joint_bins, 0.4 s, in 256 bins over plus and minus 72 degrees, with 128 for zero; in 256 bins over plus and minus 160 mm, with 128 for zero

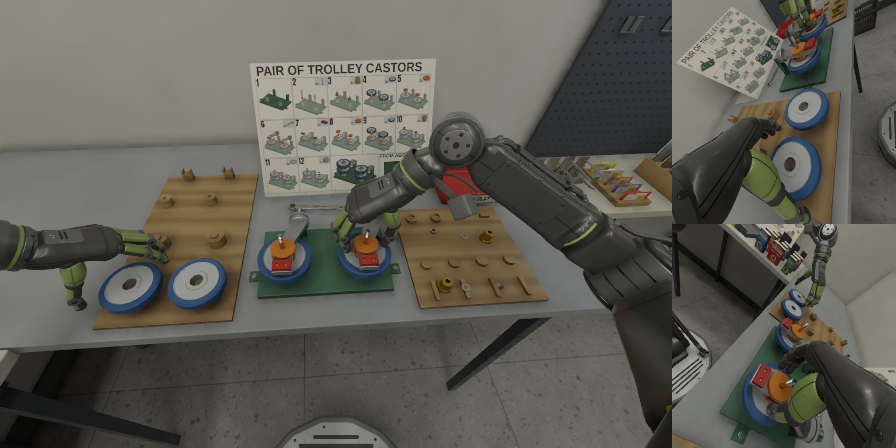R joints 64 35 -55 105 93 -80 -31, 416 -52 88, 0 2 -100, -7 100 2, 53, tips 15 13 125, 24 80 125, 6 81 125, -10 41 64, -22 39 57. L joints 119 101 -120 120 102 -57 -31, 355 365 60, 1 0 -100, -69 72 -1, 96, tips 15 19 119, 21 -113 120, 4 -114 121, -12 -114 117, -28 -111 97. Torso joints 381. Base. Head 0 48. Camera 100 2 490, 67 0 -74, 0 -100 0

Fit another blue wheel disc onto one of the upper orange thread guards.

132 127 130 128 131 125 131 142 128 128 128 128 128 128 128 128 128 128 128 129 127 128 129 125 128 125 128 127 132 127 255 128 128 128 128 128 128 128 128 128 128 128 128 128 128 128 128 128 128 128 128 128
